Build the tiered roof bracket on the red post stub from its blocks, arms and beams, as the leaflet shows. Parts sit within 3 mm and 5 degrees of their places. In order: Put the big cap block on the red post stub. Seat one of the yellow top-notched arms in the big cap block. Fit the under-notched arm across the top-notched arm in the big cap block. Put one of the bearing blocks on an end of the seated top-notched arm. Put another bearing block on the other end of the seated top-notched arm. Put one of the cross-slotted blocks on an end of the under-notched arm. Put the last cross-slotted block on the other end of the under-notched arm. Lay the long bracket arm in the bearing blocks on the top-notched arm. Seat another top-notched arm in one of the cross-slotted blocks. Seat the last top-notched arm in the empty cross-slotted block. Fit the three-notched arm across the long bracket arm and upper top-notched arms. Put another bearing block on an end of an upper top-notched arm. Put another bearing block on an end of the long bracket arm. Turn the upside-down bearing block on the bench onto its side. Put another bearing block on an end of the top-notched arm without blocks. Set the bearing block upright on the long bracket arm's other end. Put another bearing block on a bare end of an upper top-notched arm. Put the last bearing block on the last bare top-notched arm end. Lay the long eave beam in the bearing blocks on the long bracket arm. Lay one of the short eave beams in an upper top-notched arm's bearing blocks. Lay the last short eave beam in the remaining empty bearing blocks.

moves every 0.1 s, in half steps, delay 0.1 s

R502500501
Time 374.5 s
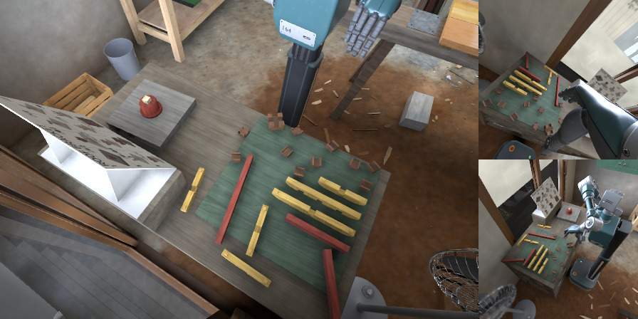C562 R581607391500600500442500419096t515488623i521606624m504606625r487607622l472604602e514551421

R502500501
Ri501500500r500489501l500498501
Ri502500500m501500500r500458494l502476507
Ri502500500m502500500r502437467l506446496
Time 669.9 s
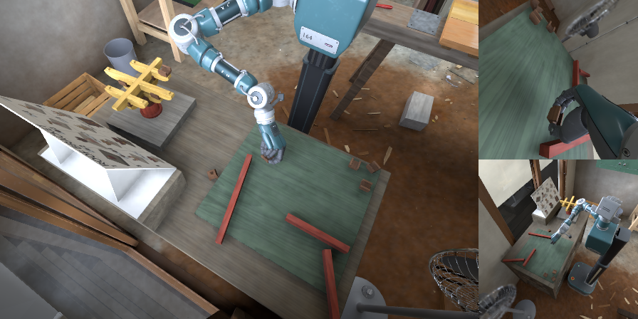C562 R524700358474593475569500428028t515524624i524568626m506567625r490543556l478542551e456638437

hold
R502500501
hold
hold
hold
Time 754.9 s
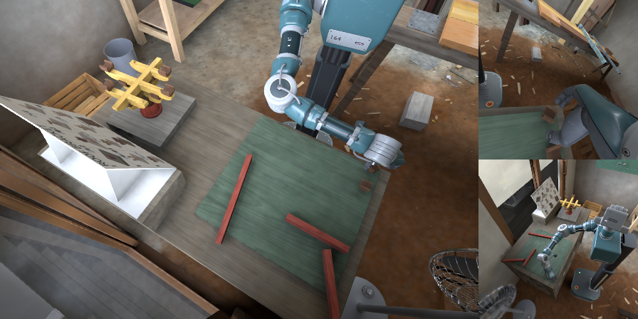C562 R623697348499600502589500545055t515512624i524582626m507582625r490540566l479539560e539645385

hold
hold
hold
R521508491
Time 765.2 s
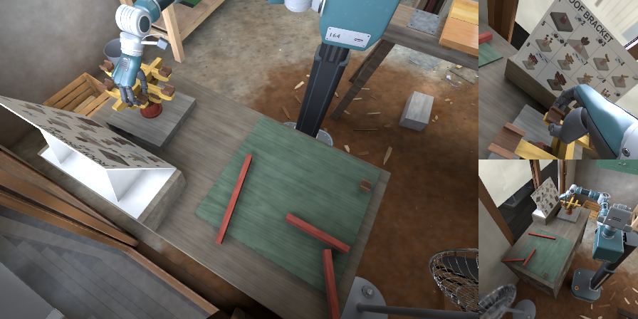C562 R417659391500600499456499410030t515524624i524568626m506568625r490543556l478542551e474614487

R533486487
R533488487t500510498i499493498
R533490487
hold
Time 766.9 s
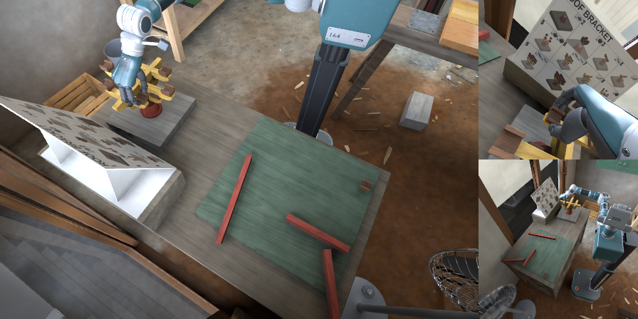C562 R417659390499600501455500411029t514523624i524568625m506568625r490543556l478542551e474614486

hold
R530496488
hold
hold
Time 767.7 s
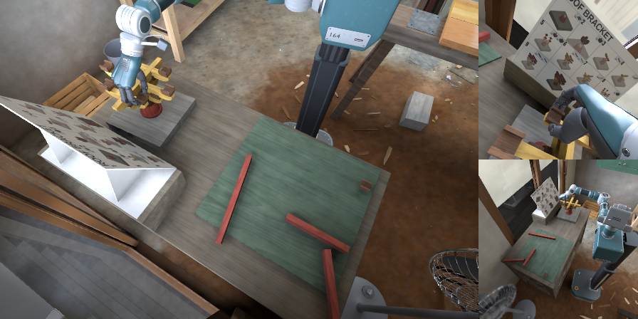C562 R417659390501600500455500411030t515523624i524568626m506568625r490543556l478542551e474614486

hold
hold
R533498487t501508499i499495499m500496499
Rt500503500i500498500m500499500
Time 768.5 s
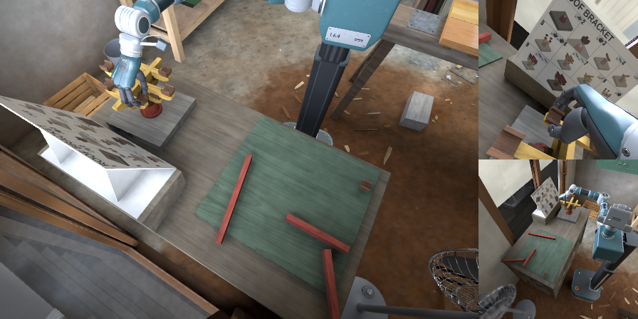C562 R417659390501600500455500410033t515521624i524570626m506570625r490543556l478542551e474614486

R531464486t500495500i500507500m500507500r500499501l500499501
R534444485t500489500i500512500m500511500r500497503
R545450483t500492500r500498506l500499504
R559468480501494503500l501499504
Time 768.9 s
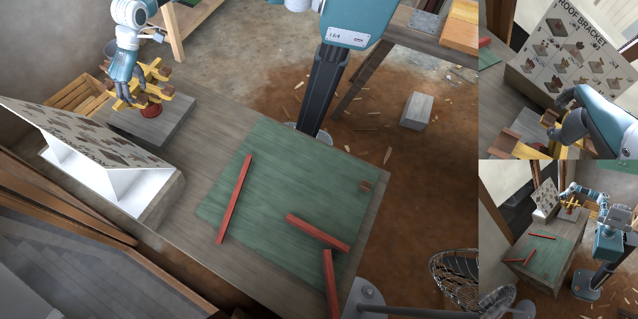C562 R418651390501600500455500411053t514512624i524581626m507580626r490540559l478541552e474614485

R587486473501496503500m500502500r500500503l501499506
R613496466500498500500r500500502
R627504463500500500500r500500502l500499504
R634510461r500500502l500500502
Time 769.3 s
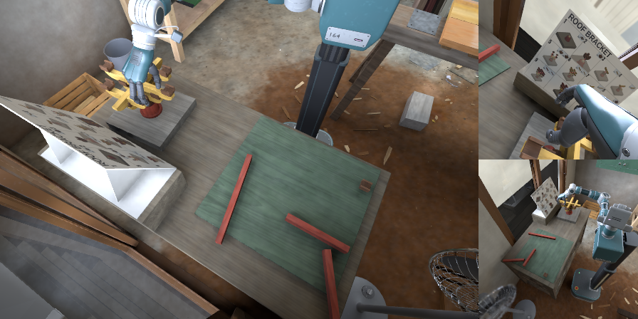C562 R436650384500600500454500411056t514511624i524582626m507582626r490540563l479539558e474613487

R635516459r500500502
R628518461501500498500r500500502
R625520464
R630524466501502498500
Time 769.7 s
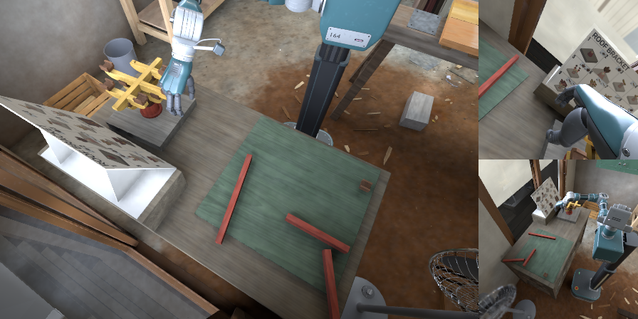C562 R466655375500600499454499411056t514511624i524582626m507582625r490540566l479539559e473616481

R633524465e490522443
R634522463503500499500e491522434
R634520463503500499500
R634522463
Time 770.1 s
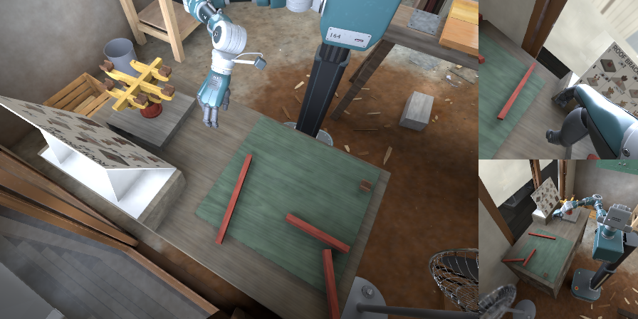C562 R493659367500600499452499412056t514511624i524582626m507582625r490540566l479539559e471621465

R633524460503500499500
R631526460
R630530461503500499500
R629532465e525530422
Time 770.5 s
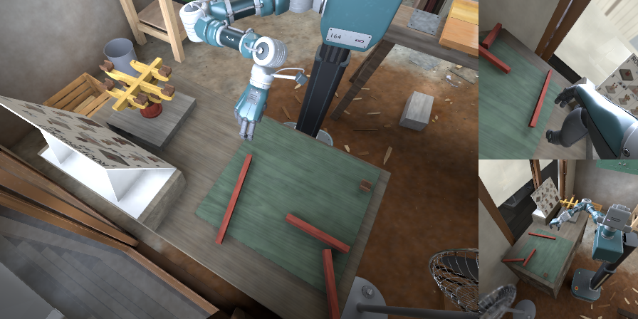C562 R515664360500600500452500412056t514511624i524582626m507582625r490540566l479539559e475629440

R628532467
R626530466500502500500
R627534464
R629534465
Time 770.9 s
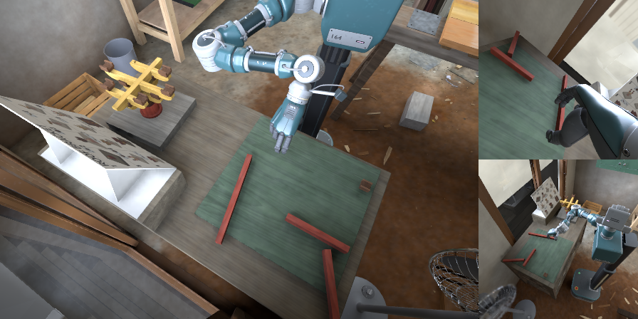C562 R541670352500600500451500413056t514511624i524582626m507582626r490540566l479539559e489636415

R629534465e559528441
R627534464500502500500e560522448
R624532466500502500500e564522454
R622534471e566522461
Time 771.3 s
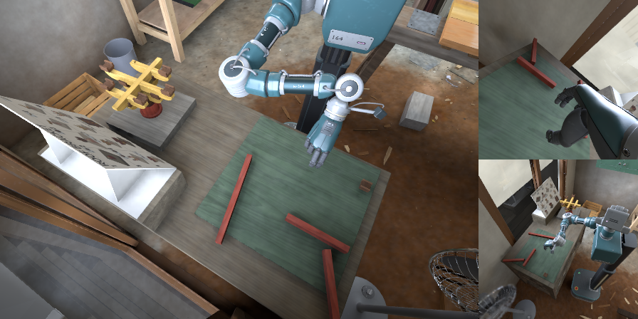C562 R568677343500600500450500413056t514511624i524582626m507582626r490540566l479539559e510642396

R619532474
R619532474
R622534471500502500500
R622538471e576498475
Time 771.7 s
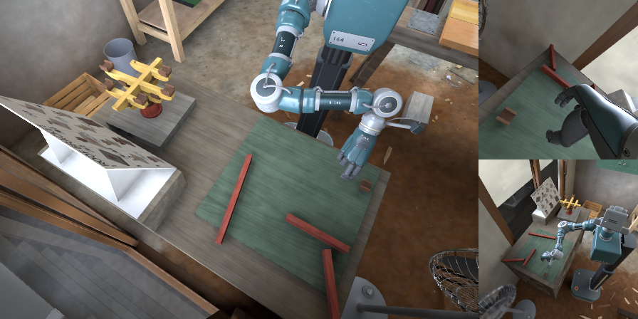C562 R593684336500600501449500414056t514511624i524582626m507582625r490540566l479539559e533646387

R601538476e553482479
R572536480e527490491
R536538490e499510504
R513540500e477518510
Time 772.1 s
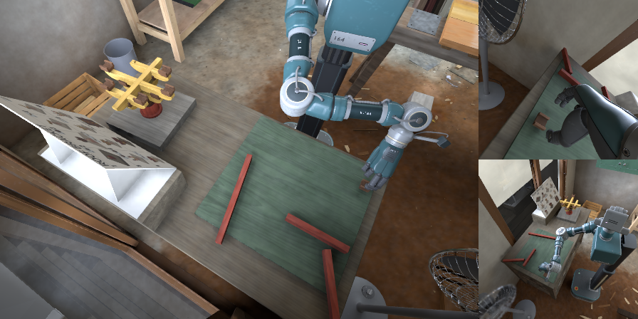C562 R609692332500600501449500414056t514511624i524582626m507582626r490540566l479539559e548645383

R502528505
hold
hold
hold
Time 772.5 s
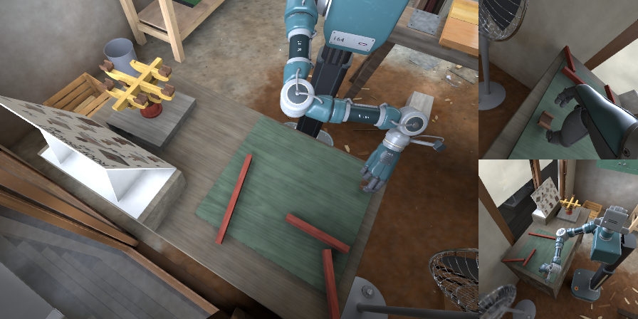C562 R608695333500600500449500414056t514511624i524582626m507582625r490540566l479539559e548646384

hold
R504504500
hold
hold
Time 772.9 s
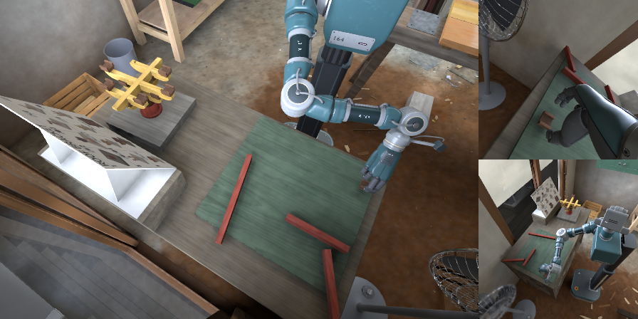C562 R608695332500600500449500414056t514511624i524582626m507582625r490540566l479539559e548646384

hold
hold
R504504501
R504506501
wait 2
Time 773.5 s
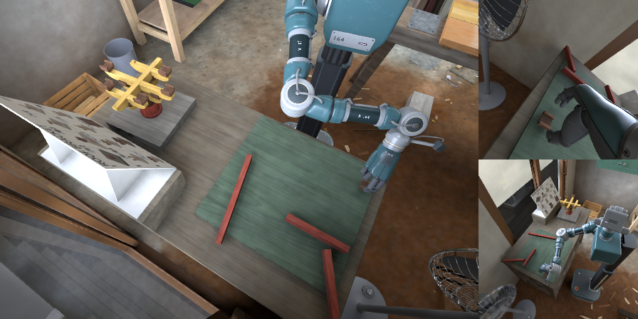C562 R608695332500600500449500414056t514511624i524582626m507582625r490540566l479539559e548647384

hold
R505526504
R503548508500502500500
R500556506
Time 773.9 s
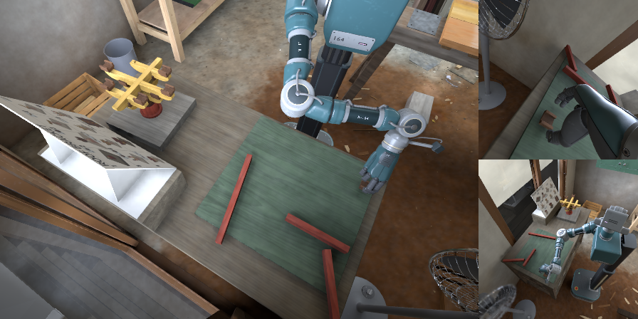C562 R608700333500600500449500414056t514511624i524582626m507582625r490540566l479539559e548649385

R501550503
R502532501
hold
hold
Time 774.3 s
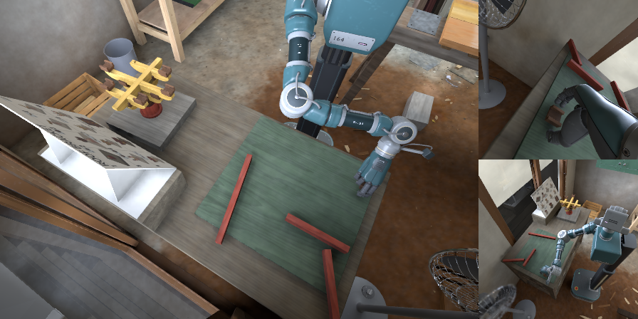C562 R608707333500600500448500414056t514511624i524582626m507582625r490540566l479539559e548652387

hold
Rt501506501i500495500m500494500
Rt501512501i500489500m500488500
Rt500512500i500488500m500488500
Rt500511500i500487500m500488500
Rt500505500i500493500m500494500
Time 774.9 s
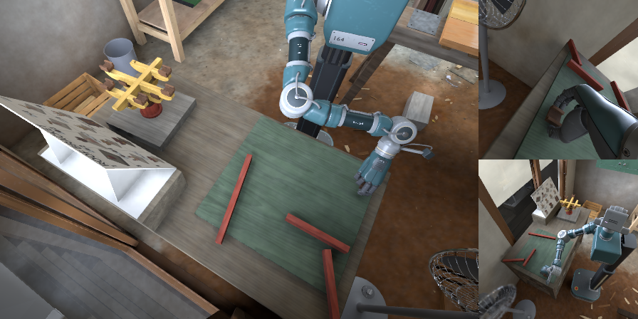C562 R608707333500600500448500414033t515522625i524571626m507570626r490540566l479539559e548652387

Rt500501499i500498499m500499499
Rt501507498i499498499m500498499r500500499l500500499
Rt501512497i499496498m499496498r500500497l501500497
R505488504t501513497i499494499m499495498
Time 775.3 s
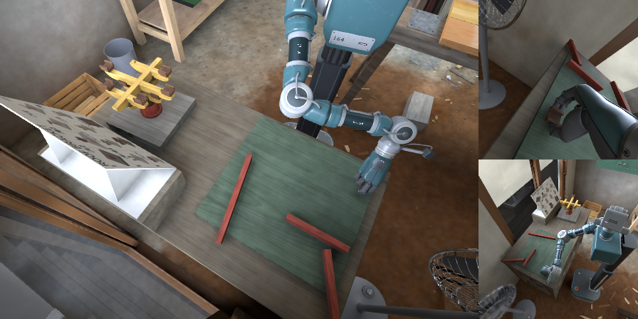C562 R608707333500600500448500414031t515523624i524569626m507569626r490540565l478539559e548652387

R506462502t501513497i499493498m500493498r500500497e466476494
R499450504r500500497l500500498
R484456509l500500498
R457464518r500500497l500500498
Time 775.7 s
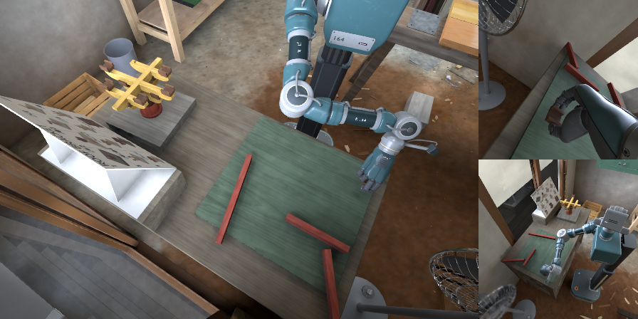C562 R607699333500600500448500414029t515524624i523568625m507568625r490540561l479539556e545648385

R424464527502498501500r500500497l500501498
R399462535e362478531
R389460539m499494498r500501498l500501498e355472544
R386458540e357472557
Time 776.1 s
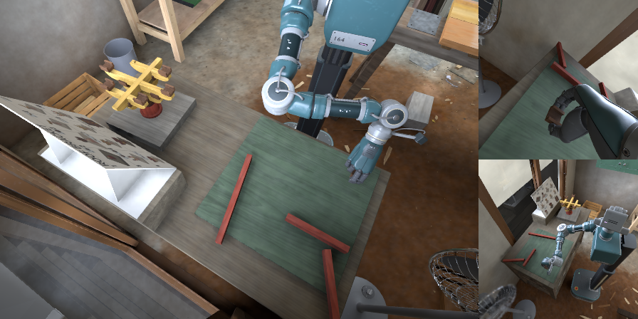C562 R589690339501600500449500414029t515524624i523568625m507568625r491540558l479540553e524644389

R389460539502498501500e360472571
R390462537t500513497r499501499l500501499e366472584
R390462536e372466595
R390462537e378464608
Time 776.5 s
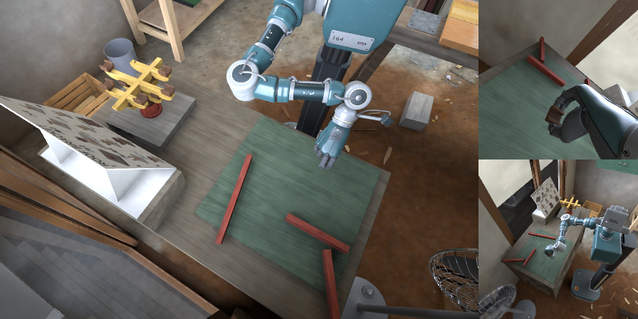C562 R563681347501600500450500413029t515524624i523568625m506568625r490541557l478541552e501638402

R390466542501498503500r500502499l500500499e383462623
R389466546
R389464546502498501500
R392462547
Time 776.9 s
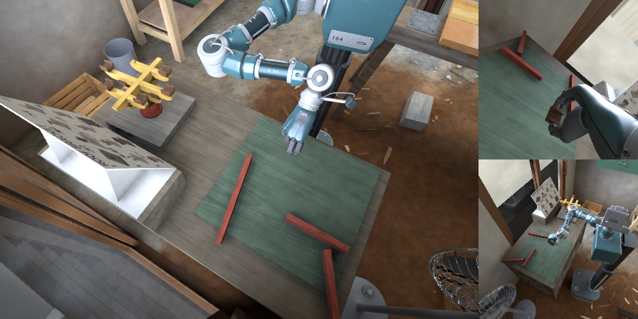C562 R537673356500600500451500413029t515524624i523568625m506568625r490543556l478542551e481630424

R395462550
R397462551
R399464547e469460655
R399468545502498501500
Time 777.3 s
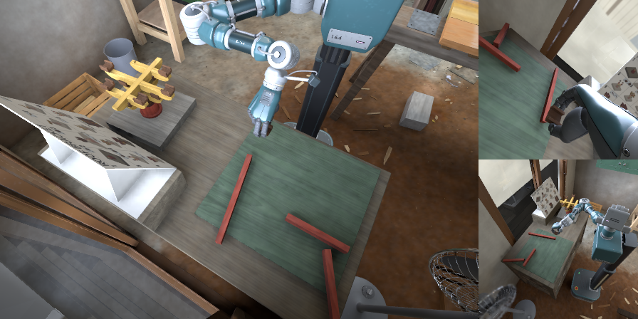C562 R512664368500600500451500413029t515524624i523568625m506568625r490543556l478542551e472622453

R398470545
R398472549
R400472556
R400472561500498500500
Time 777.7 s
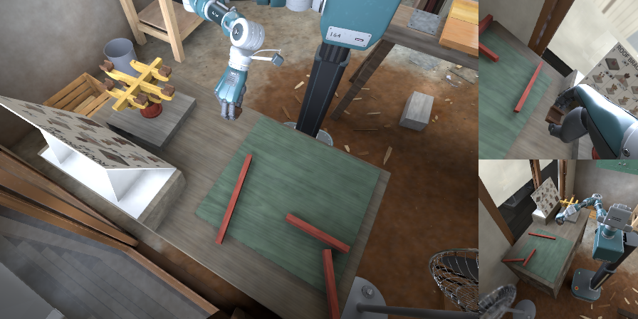C562 R489658379500600500452500412029t515524624i523568625m506568625r490543556l478542551e473615480

R396470561e527480598
R393468562e526488574
R393470562
R397470564500498500500
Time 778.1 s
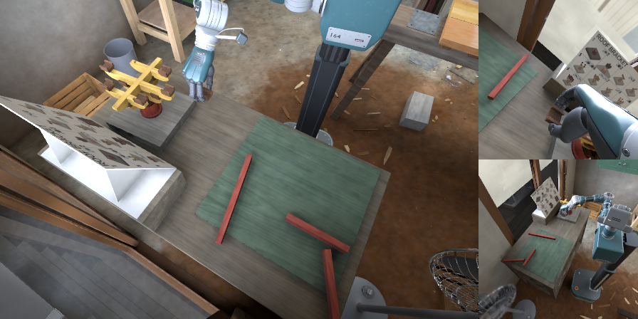C562 R465651392500600500453500412029t515524624i523568625m506568625r490543556l478542551e480611499

R401472570
R404472573
R403474575502498501500
R403476575e490508486
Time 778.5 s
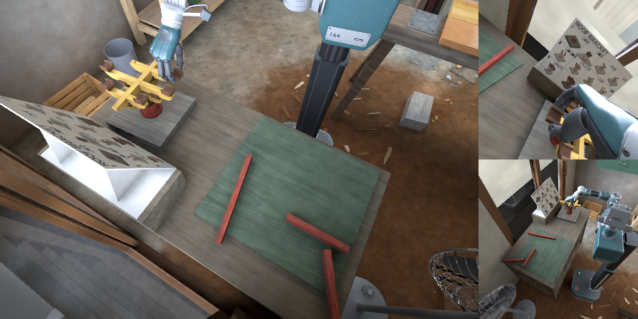C562 R441645408500600500454500411029t515524624i523568625m506568625r490543556l478542551e485608509

R403480575501498498500e481514471
R403482575e471514457
R407482572500496500500
R422488560499492502500
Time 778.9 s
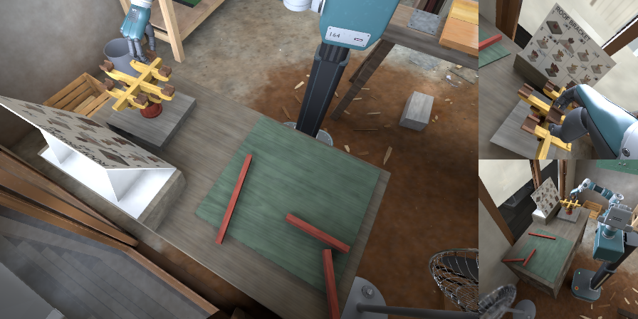C562 R418641425501600500453500411029t515524624i523568625m506568625r490543556l478542551e486610510

R436500546501490503500
R464520523503488503500
R498544493
R524556475
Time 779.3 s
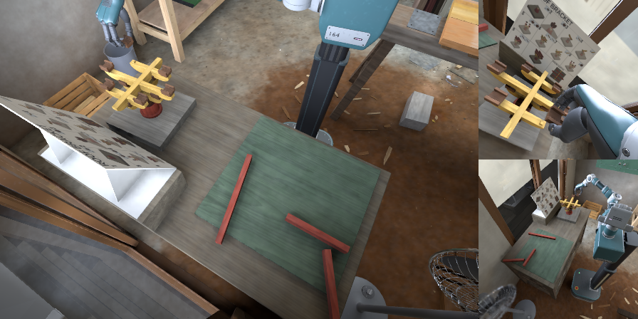C562 R399644439502600499453500412029t515524624i523568625m506568625r490543556l478542551e484610507

R539554465
R545542459501484503500
R548528458
R549516456500482500500
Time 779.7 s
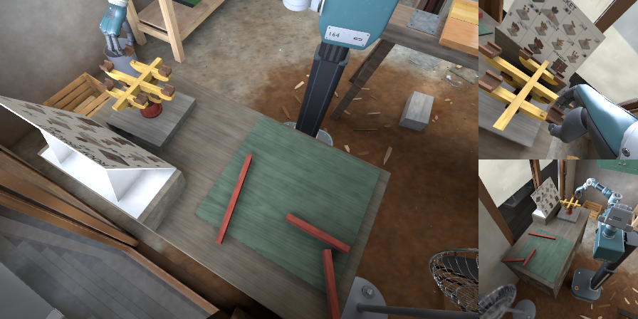C562 R398654440500600500452500412029t515524624i523568625m506568625r490543556l478542551e485609509

hold
hold
R550500457501482498500
hold
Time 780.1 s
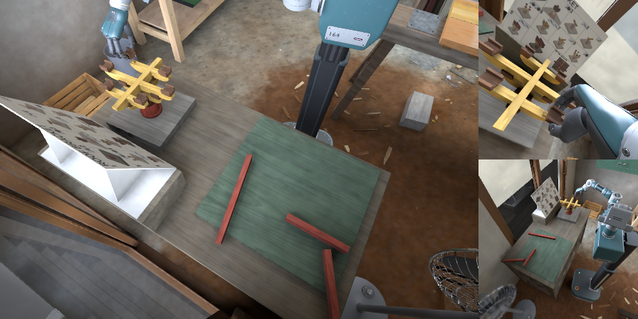C562 R398656440500600500452500412029t515524624i523568625m506568625r490543556l478542551e485609509

R549500456
Rt501512497i500494499m500493497
R549500456
hold
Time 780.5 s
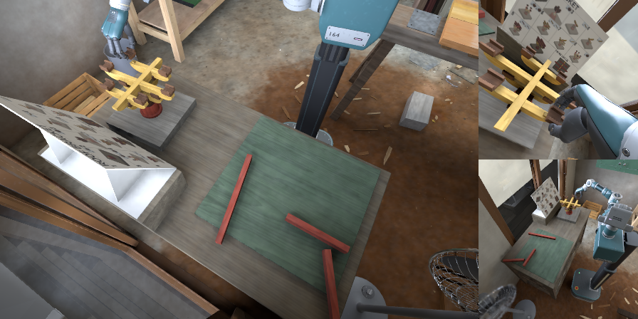C562 R398656439500600500453500412029t515523624i524568625m506568625r490543556l478542551e485609509

R551502455501480503500
R554502452502476505500
R554504452502478507500
R550504457
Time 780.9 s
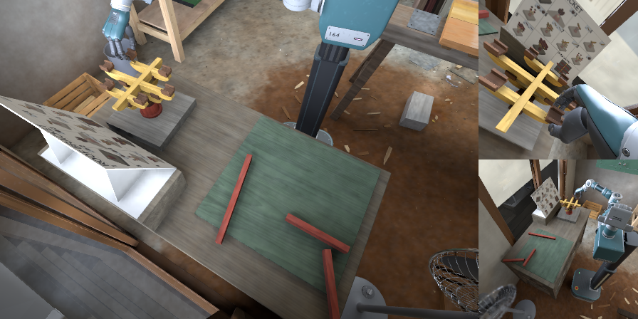C562 R400656438497600500457499410029t515523624i524568625m506568625r490543556l478542551e485609509

R546508464500484500500
R545512466
R546512464
hold
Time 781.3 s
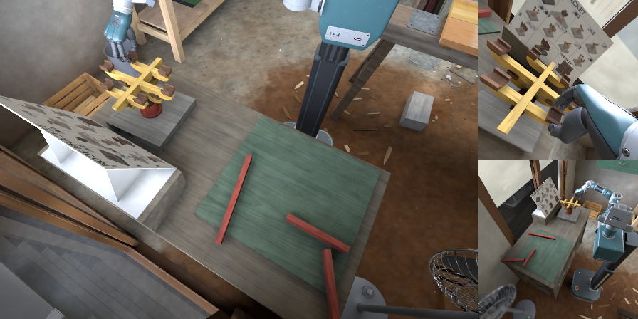C562 R400658437496600500458498409029t515523624i524568625m506568625r490543556l478542551e485609509

hold
hold
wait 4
R546502464501486496500
R546502464500488494500
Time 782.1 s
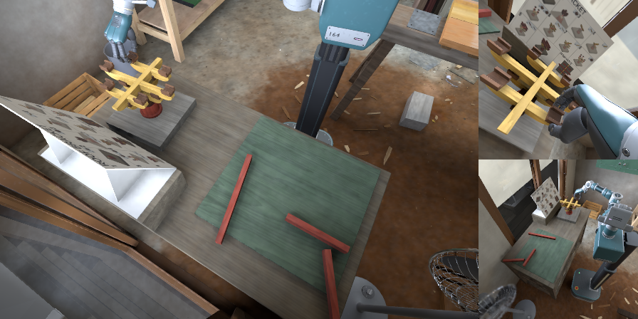C562 R400658437497600500457499410029t515523624i524568625m506568625r490543556l478542551e485609509

R544504463
R544506463
R546510464501486498500
R546512464
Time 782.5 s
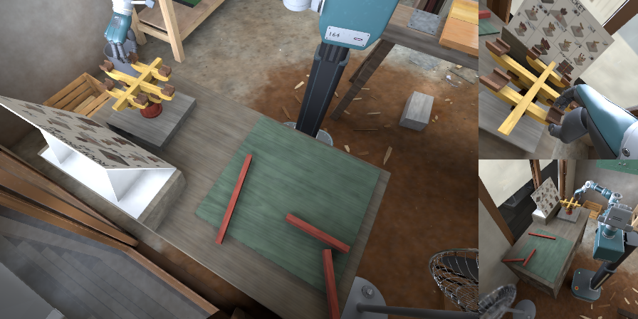C562 R400659437499600500456499410029t515523624i524568625m506568625r490543556l478542551e485609509

hold
R546504462
hold
hold
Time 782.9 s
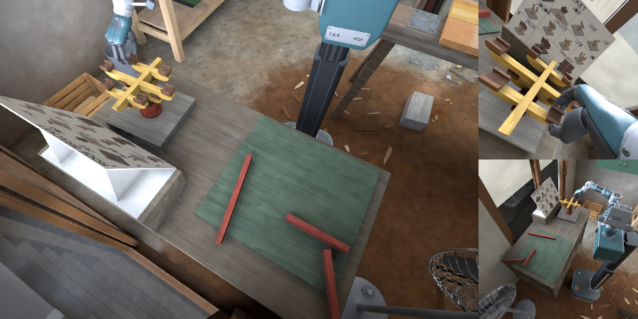C562 R400660437499600500456499410029t515523624i524568625m506568625r490543556l478542551e485609509

hold
R548504465t501507499i499497499m500497499
Rt500499500i500499500m500499500
R548502465i500501500m500501500
R546500462t500499500i500502500m500502500
R546500464t500499500i500503500m500503500
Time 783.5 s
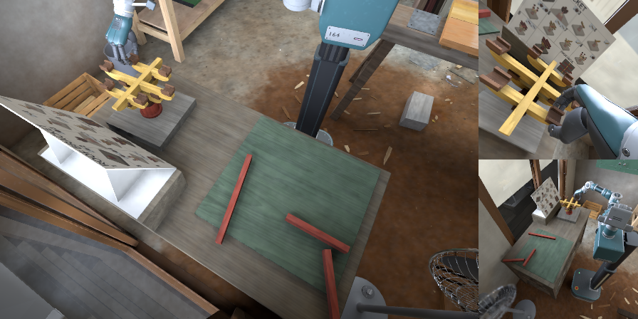C562 R401660437499600500456499410032t515521624i524569626m506569625r490543556l478542551e485609509

R546494464t500498500i500503500m500503500
R546472464t500492500i500509500m500509500r500498504l500499503
R546450462502484501500t500494500r500499504
R555450450502478501500r500498507l501498506
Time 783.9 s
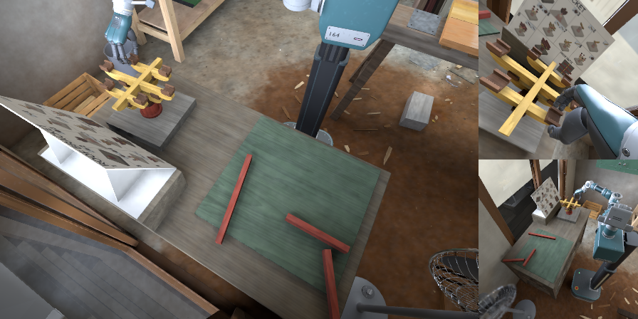C562 R401655437499600500456499410044t514517624i524576626m506576625r490542558l478541552e485609509

R567462436502472501500l501500504
R588474409502462501500r500500503
R607478386502452501500r500500502l500500502
R619480378500446500500r500500502
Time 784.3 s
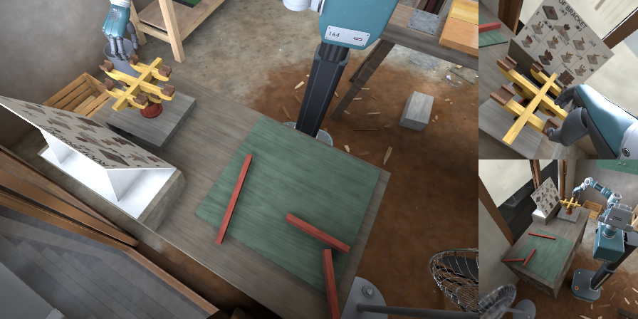C562 R408648427499600500469500405049t514515624i524579625m506579625r490541563l478540557e482610505

R621482379500444500500
R622488381502444501500r500500502l500500501
R619492383502446501500
R616500386500448500500
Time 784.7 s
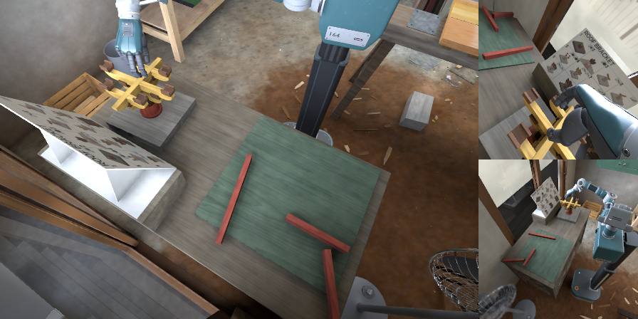C562 R427645404499600500502500400049t514515624i524579625m506579625r490541566l478540559e477612493

R611508388500450500500l501499501
R610520394500450500500e470518382
R608528400500452500500e475516384
R604534405500454500500
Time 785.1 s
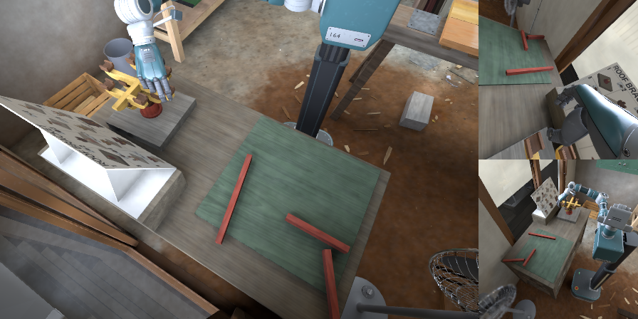C562 R446648381500600500535500406049t514515624i524579625m506579625r490541566l479539560e472614476

R599540407500454500500
R596550410500456500500
R593556413499456502500
R592562415499458502500
